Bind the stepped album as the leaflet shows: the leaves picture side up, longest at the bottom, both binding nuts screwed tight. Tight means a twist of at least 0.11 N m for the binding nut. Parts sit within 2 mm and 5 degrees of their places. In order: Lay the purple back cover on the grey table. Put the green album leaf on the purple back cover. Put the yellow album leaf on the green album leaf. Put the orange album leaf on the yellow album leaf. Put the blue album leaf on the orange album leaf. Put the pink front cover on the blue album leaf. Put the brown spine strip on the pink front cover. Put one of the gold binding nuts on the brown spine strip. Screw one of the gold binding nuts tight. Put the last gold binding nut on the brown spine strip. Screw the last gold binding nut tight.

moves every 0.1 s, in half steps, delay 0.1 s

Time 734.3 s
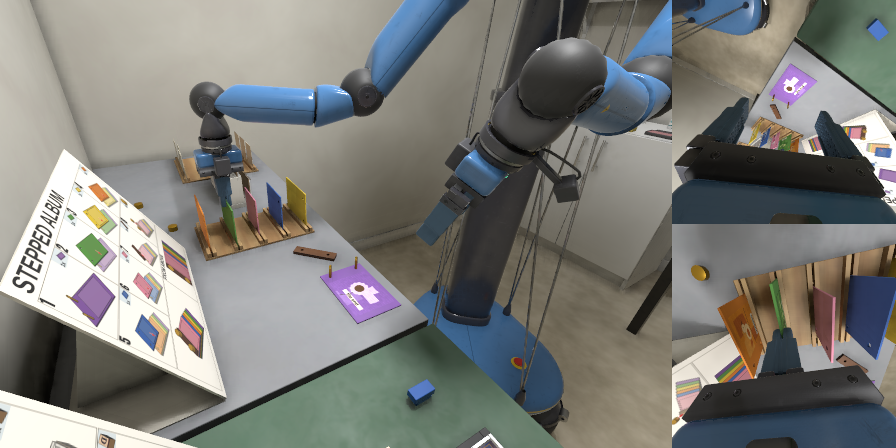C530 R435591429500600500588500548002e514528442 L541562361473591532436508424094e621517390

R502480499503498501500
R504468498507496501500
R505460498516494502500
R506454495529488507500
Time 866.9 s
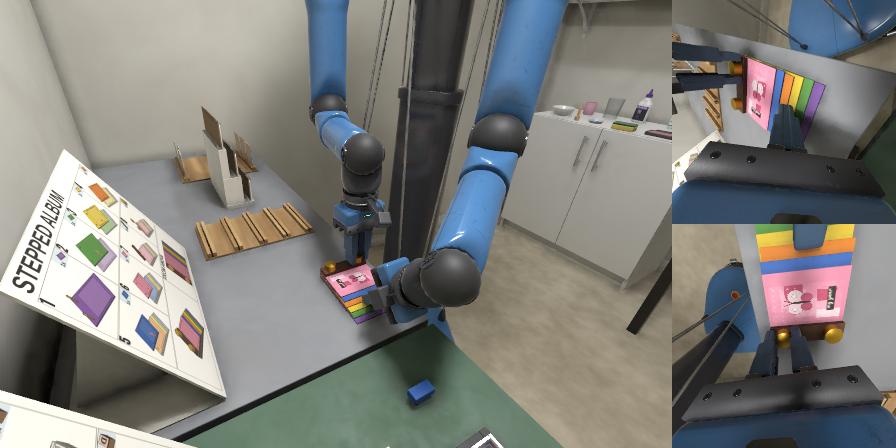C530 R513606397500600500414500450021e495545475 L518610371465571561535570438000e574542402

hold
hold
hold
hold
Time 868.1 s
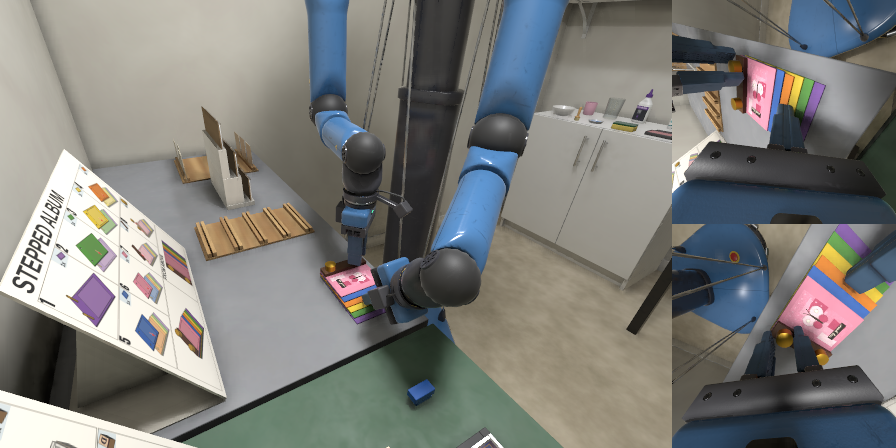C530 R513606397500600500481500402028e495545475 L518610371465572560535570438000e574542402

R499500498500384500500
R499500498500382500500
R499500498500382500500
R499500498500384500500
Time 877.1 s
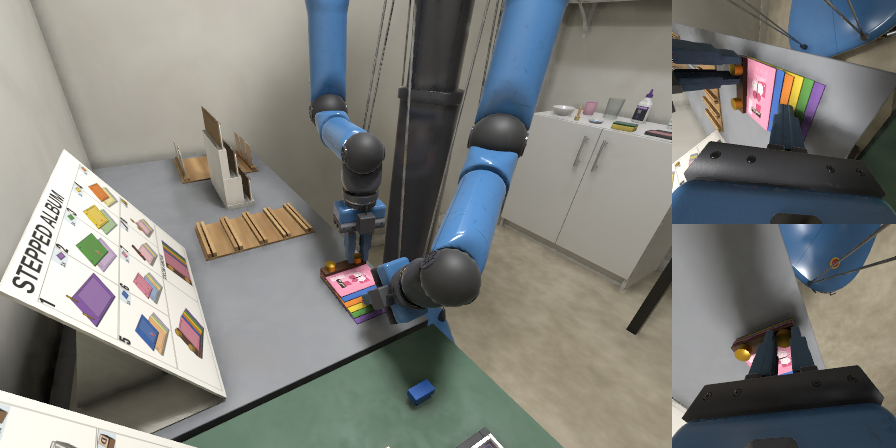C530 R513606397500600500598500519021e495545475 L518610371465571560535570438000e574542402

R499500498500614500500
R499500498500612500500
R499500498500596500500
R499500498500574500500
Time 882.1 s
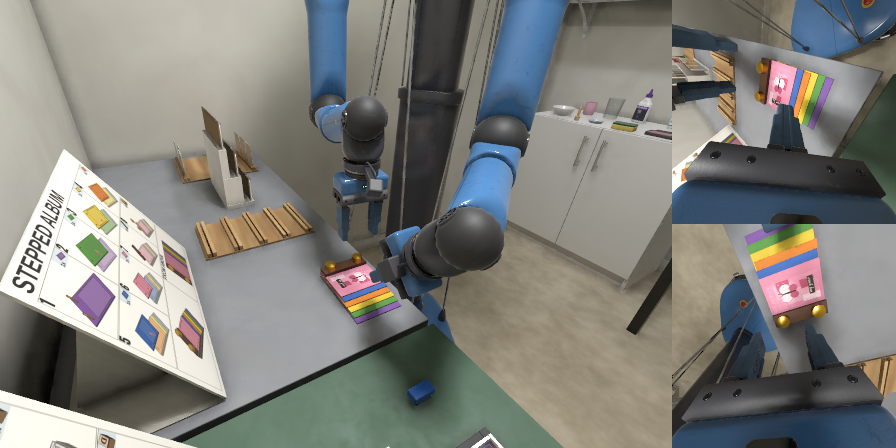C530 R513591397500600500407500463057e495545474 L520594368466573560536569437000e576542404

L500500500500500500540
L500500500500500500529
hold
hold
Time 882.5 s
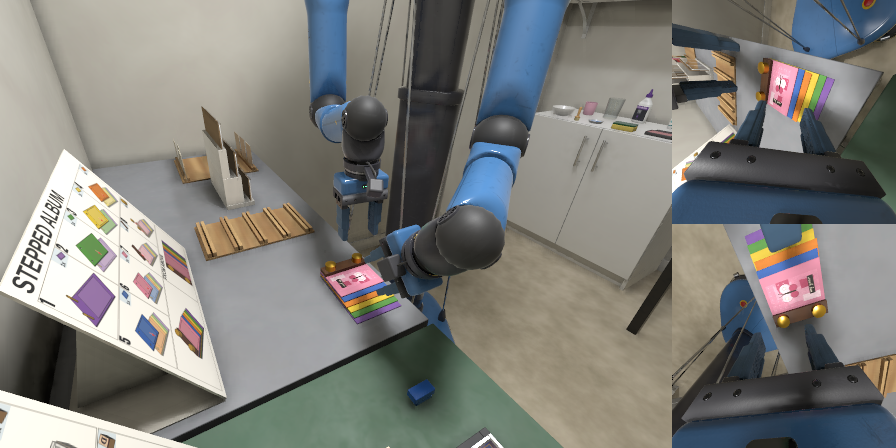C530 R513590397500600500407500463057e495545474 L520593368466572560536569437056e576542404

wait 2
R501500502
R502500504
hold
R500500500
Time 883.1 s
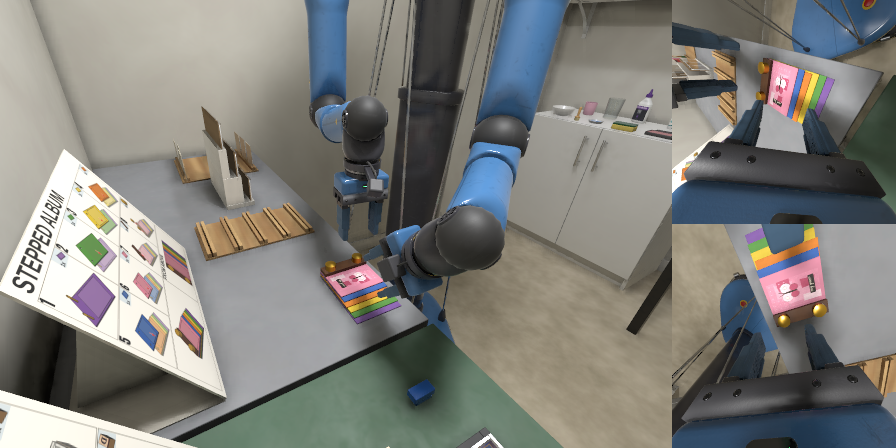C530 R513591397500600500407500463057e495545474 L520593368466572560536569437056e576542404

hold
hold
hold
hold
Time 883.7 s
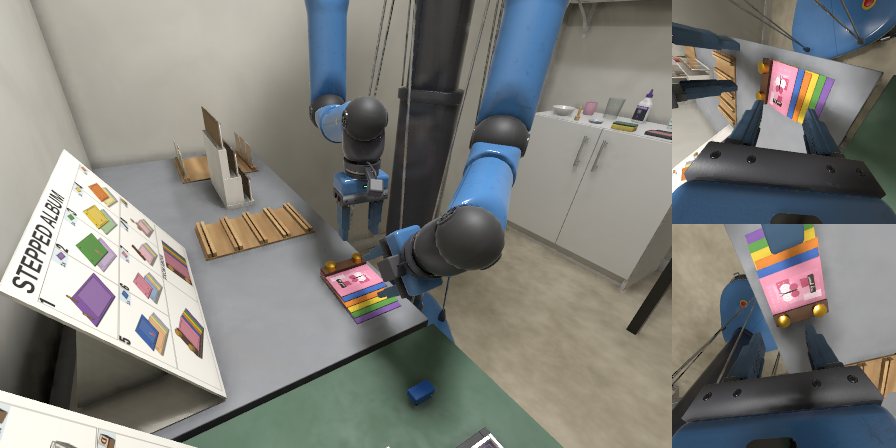C530 R513591397500600500407500463057e495545474 L520593368466572560536569437056e576542404

done
